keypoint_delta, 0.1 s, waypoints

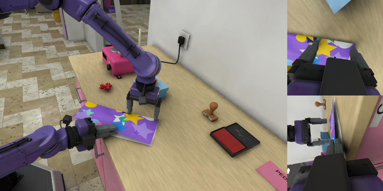R -79 498 449, 84 23 50, -9 95 -29, 5. L 29 485 525, 0 100 0, 96 0 -29, 94. Camera 517, 4 60 80, 100 -7 0

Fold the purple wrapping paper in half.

R500503500500503498501494501 L454486509499500503499499503
